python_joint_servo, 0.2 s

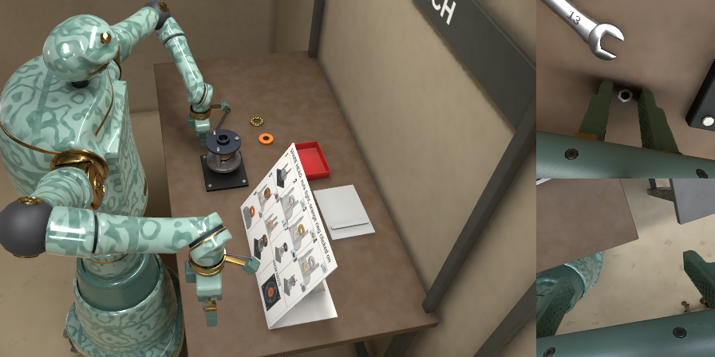R joints 12 129 -16 115 147 -82 34, 330 -465 319, 0 0 -100, 0 -100 0, 110. L joints 87 67 -124 122 81 -68 89, 315 318 15, 0 0 -100, 10 -99 0, 27. Torso joints 392. Base. Camera 347 -1014 1290, 10 66 -74, 99 -10 5
right.servo_j([0.206, 2.252, -0.288, 2.006, 2.571, -1.426, 0.585])
right.gripper.move(0.110)
left.servo_j([1.513, 1.176, -2.163, 2.138, 1.410, -1.194, 1.550])
left.gripper.move(0.027)
torso.move(0.392)
base.move(0.000, 0.000, 0.000)

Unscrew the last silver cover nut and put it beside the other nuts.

pass
